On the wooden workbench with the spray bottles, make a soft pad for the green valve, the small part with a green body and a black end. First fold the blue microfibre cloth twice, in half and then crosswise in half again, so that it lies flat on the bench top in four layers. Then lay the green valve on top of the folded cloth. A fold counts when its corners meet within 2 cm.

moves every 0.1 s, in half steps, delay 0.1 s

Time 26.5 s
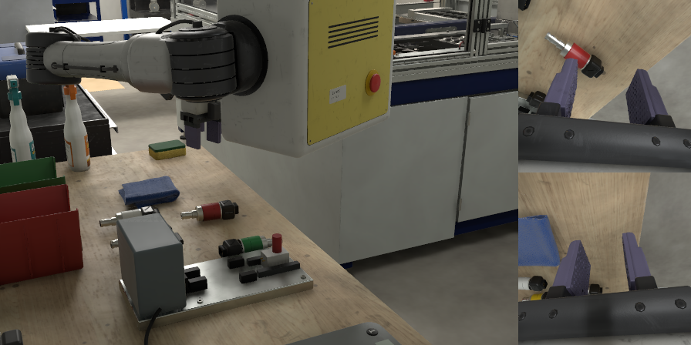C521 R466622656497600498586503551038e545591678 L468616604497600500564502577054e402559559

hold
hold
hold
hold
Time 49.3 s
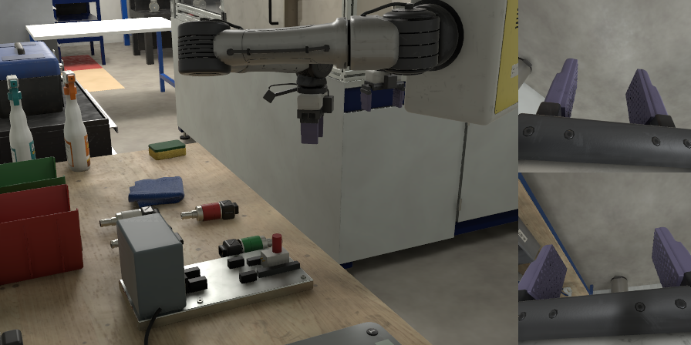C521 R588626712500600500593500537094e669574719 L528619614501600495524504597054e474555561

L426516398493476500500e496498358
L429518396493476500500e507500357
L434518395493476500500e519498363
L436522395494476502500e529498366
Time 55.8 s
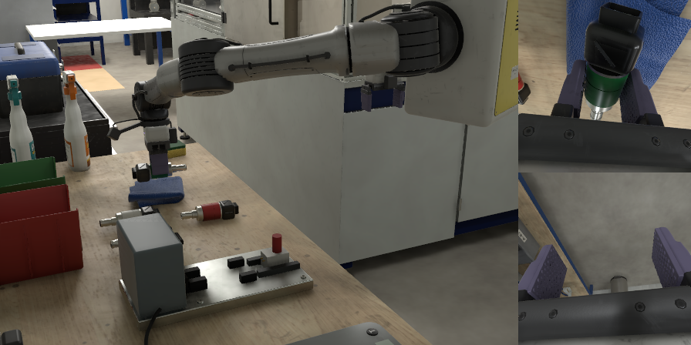C521 R588625712500600500593500537094e669575719 L438639619505599486476515596039e475564560

hold
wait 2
L499500498
hold
hold
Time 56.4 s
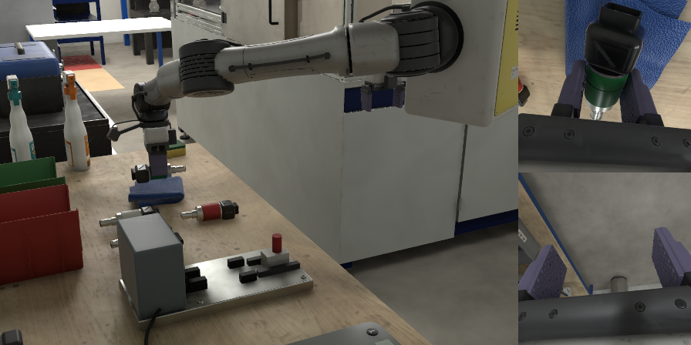C521 R588625712500600500593500537094e669575719 L438639619504599486476515596039e475564560

hold
L500514500
L500528503500500503500
L501534502
L501528502
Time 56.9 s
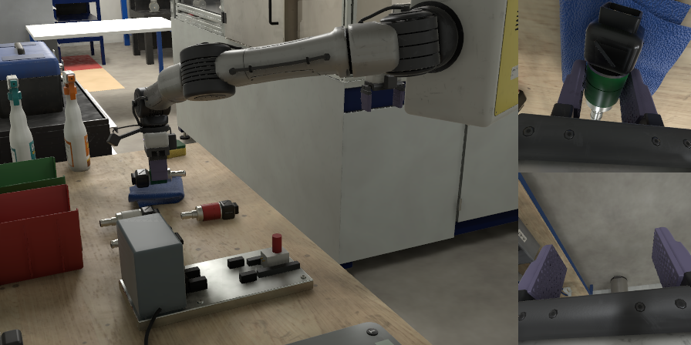C521 R588625712500600500593500537094e669575719 L438643619503599485476515596039e475566561

L498518501
L498512501500500500514
hold
L500500500
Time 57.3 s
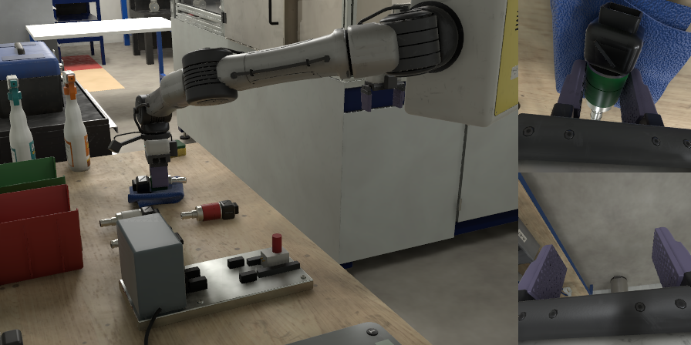C521 R588625712500600500593500537094e669575719 L438647619503599485476515596039e476569562

hold
hold
hold
hold
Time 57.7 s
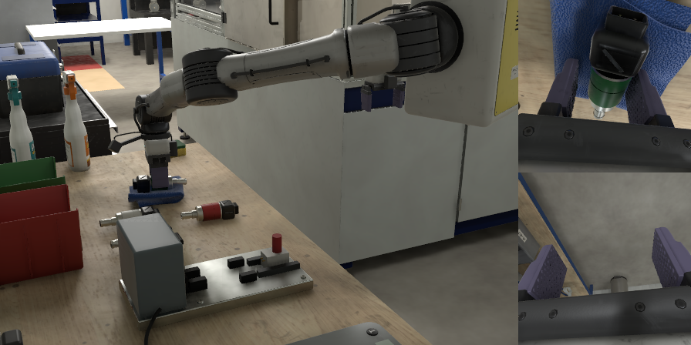C521 R588625712500600500593500537094e669575719 L438647619503599485476515596053e476569562

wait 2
L498488501
L500474503
L496450505
L499430506e492458486
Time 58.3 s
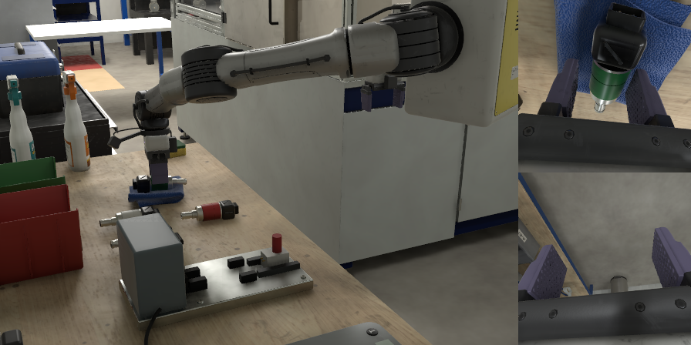C521 R588625712500600500593500537094e669575719 L438643620503599485476515596053e476568562

L507408500e488442474
L518400491e489436458
L532406479
L542418473
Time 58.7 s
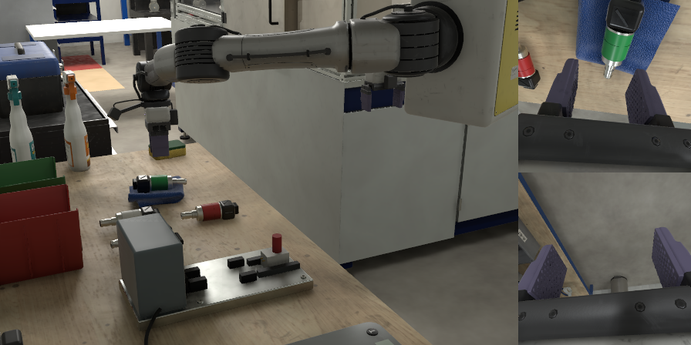C521 R588625712500600500593500537094e669575719 L440624619503599486476515596053e473557556

L546442471
L542460473
L527480482
hold
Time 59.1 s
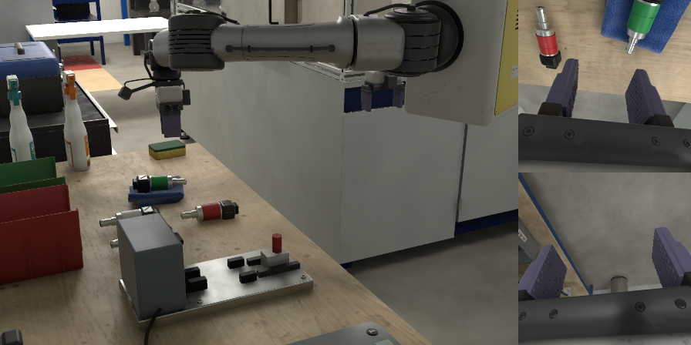C521 R588625712500600500593500537094e669575719 L449613613503599486476515596053e472550545

L502502499
hold
hold
L500500500
